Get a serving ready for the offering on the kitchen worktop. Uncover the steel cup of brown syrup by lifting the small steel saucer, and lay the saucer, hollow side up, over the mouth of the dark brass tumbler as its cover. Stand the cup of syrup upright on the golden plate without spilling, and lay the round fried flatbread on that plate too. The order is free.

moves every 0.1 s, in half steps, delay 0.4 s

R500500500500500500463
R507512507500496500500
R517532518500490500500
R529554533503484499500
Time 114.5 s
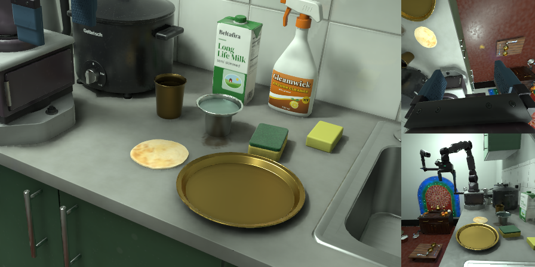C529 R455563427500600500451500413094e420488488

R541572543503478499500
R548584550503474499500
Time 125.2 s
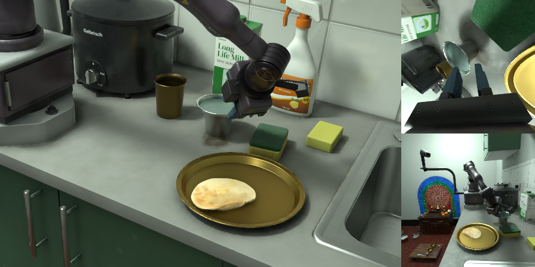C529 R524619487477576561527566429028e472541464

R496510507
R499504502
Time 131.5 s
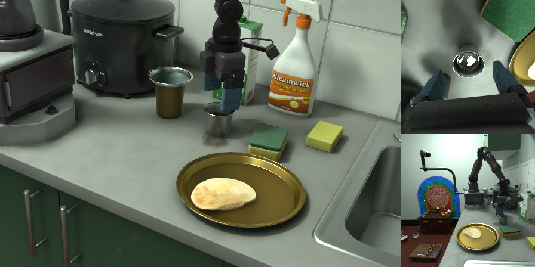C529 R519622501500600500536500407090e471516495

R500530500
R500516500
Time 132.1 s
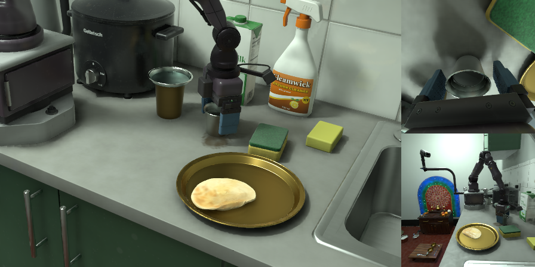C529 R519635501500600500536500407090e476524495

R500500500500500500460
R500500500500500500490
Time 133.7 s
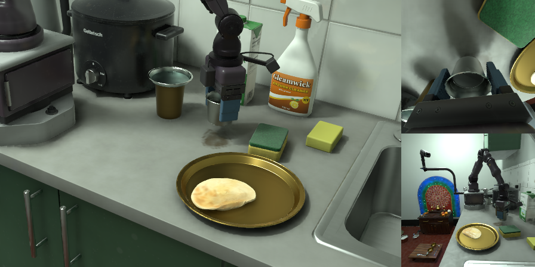C529 R521624496500600500536500407067e472518492

R541504403
R540508405
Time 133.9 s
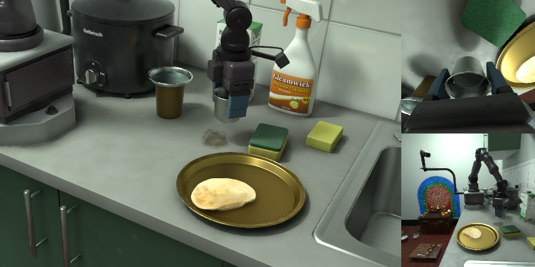C529 R525620487500600500536500407067e471519487

R540516409
R536520419
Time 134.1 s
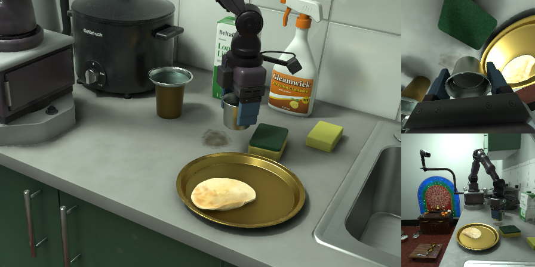C529 R529620477500600500536500407067e472522482

R527518436
R518512457
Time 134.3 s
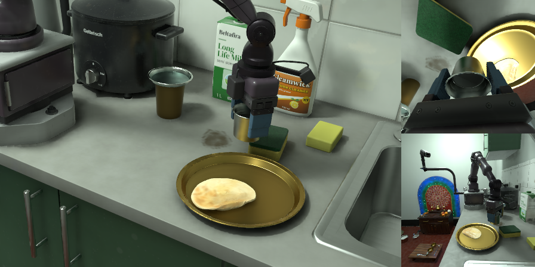C529 R533621467500600500536500407067e474528477

R509506479
R504502493
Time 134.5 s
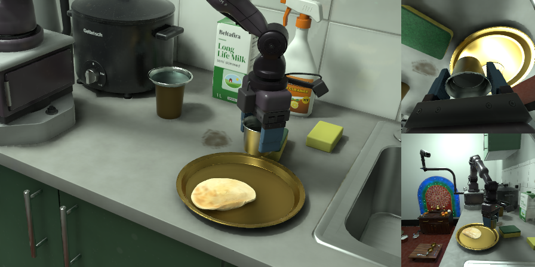C529 R537623458500600500536501407067e475535473

hold
hold
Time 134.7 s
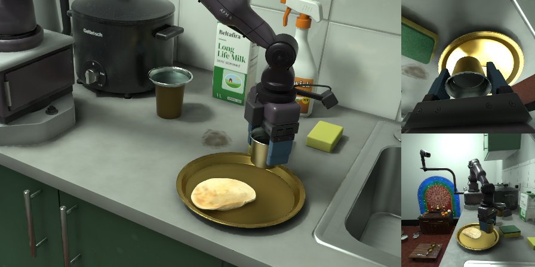C529 R539624453500600500536500407067e476540472

hold
hold
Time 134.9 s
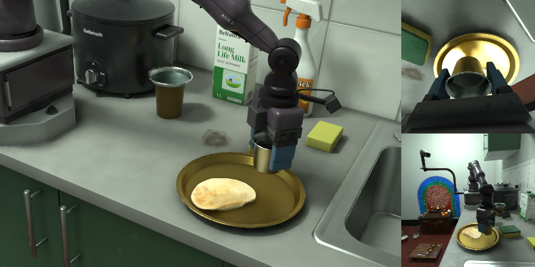C529 R540625452500600500536500407067e476541471

R502514501
R502528501
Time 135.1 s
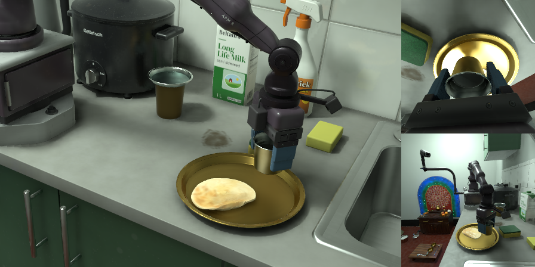C529 R540625452500600500536500407067e476541471

R500534500
R500530500
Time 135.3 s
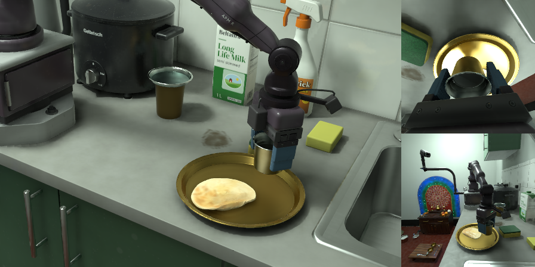C529 R540625452500600500536500407067e476541471

R500524500
R500518500
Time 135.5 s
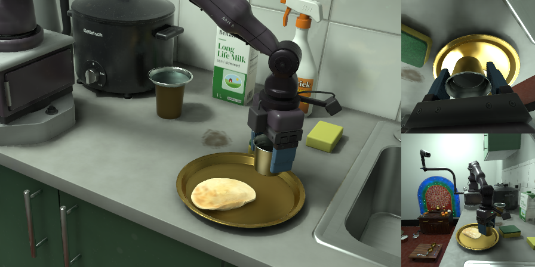C529 R540628452500600500536500407067e477543471

R500510500
hold
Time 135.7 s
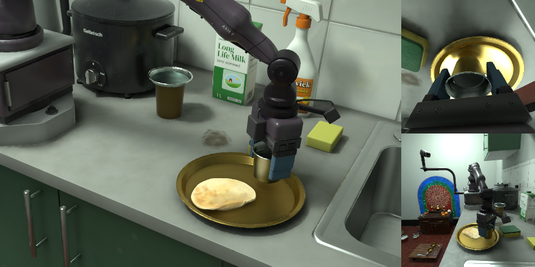C529 R540631452500600500536500407067e478545471

hold
R500502500500500500523
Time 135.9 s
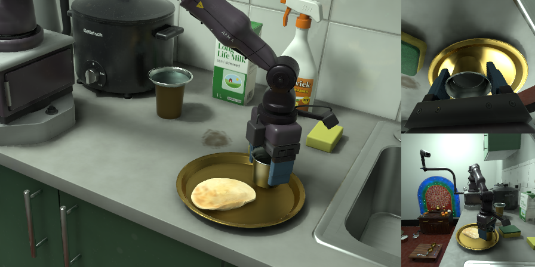C529 R540633452500600500536500407067e478547471

hold
R500500500
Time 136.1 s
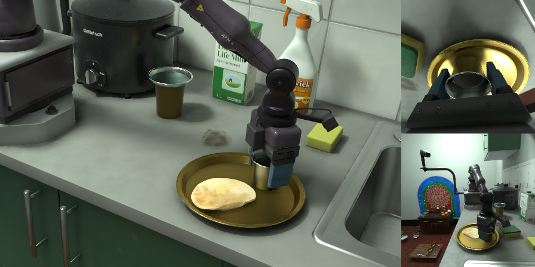C529 R540634452500600500536500407067e478547471

hold
R500496500
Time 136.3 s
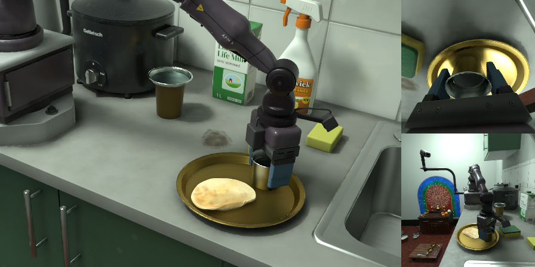C529 R540634452500600500536500407079e478547471

R500480500
R500460500
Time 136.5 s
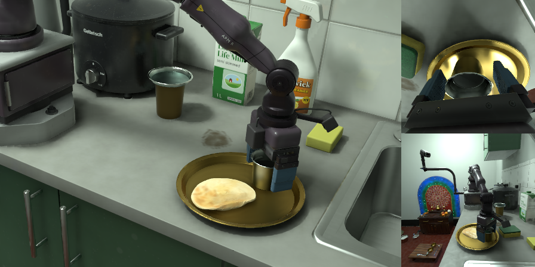C529 R540634452500600500536500407090e478547471

R497434501
R493420503
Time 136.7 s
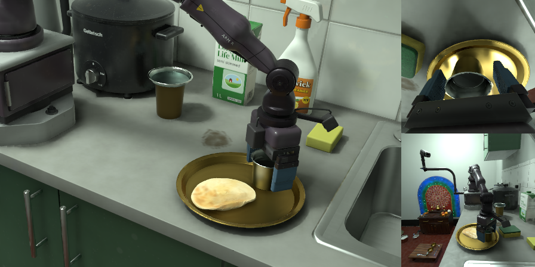C529 R540634452500600500536500407090e478547471

R483416508
R474424511
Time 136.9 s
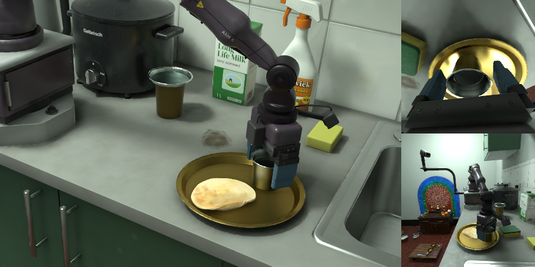C529 R540630452500600500536500407090e477544471

R475442510
R481462507
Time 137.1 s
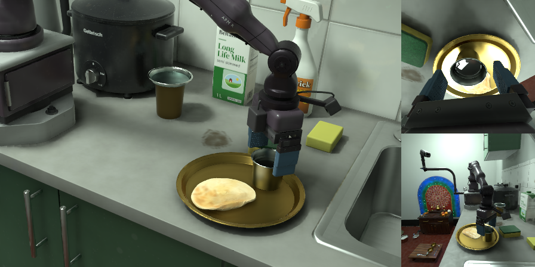C529 R540621452500600500536500407090e475538472

R491482503
hold
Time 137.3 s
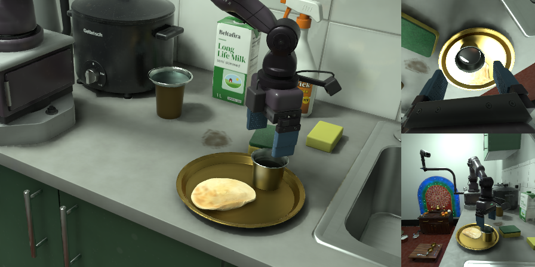C529 R537613453500600500536500407090e472530472

hold
R500500500
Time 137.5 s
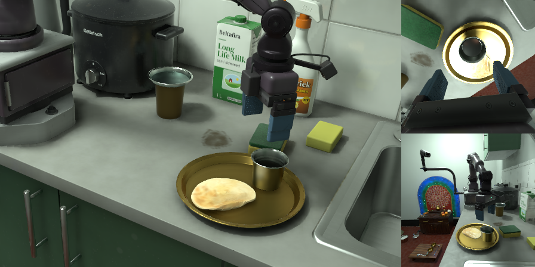C529 R535608454500600500536500407090e470526473

hold
hold
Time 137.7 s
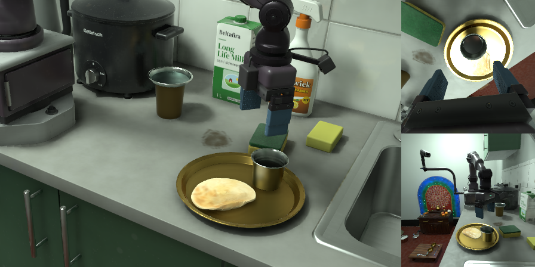C529 R534608454500600500536500407090e470525473

hold
hold
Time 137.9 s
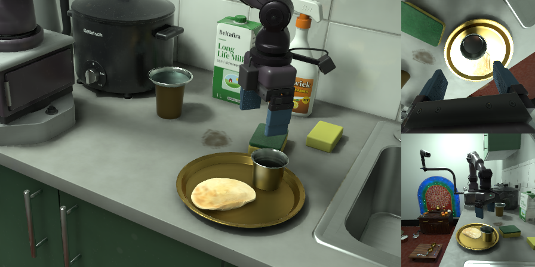C529 R534608454500600500536500407090e470525473

hold
hold
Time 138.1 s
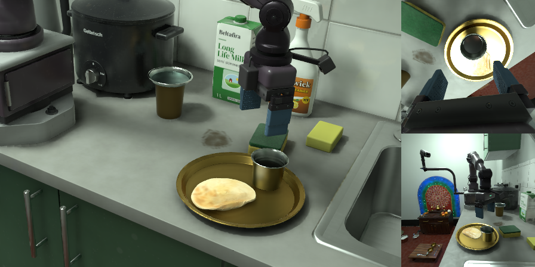C529 R534608454500600500536500407090e470525473

hold
hold
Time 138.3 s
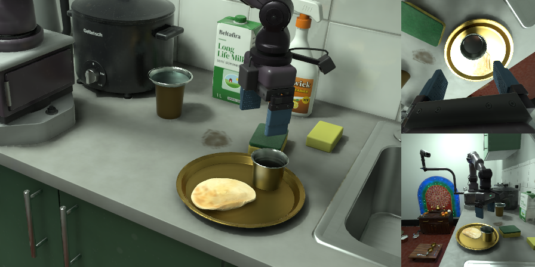C529 R534608454500600500536500407090e470525473

hold
hold
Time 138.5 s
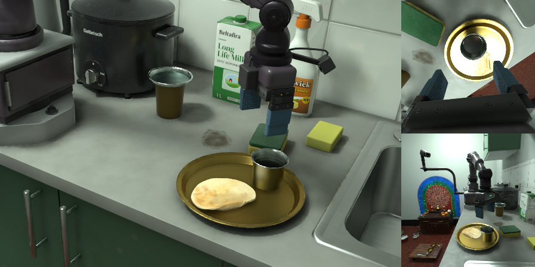C529 R534608454500600500536500407090e470525473

done
